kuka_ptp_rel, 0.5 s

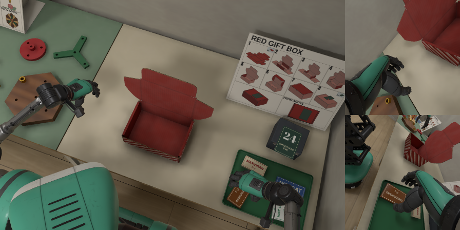R joints 40 107 -47 107 140 -61 -86, 380 -407 75, 0 -1 -100, 28 96 -1, 72, tips 15 4 124, 21 90 125, 4 90 125, -12 91 122, -28 92 108. L joints 37 56 -14 128 56 -87 25, 487 230 132, 0 0 -100, -96 28 0, 62, tips 15 -9 125, 21 -85 126, 4 -86 125, -13 -86 122, -27 -88 109. Torso joints 180. Base. Camera 91 -219 1226, 38 12 -92, 34 -94 2

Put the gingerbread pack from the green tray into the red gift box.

R: PTP_REL {A1 -1.83, A2 -3.59, A3 -3.06, A4 -1.55, A5 -2.05, A6 3.79, A7 -2.40}
R: GRIP(71.0)
L: GRIP(62.1)
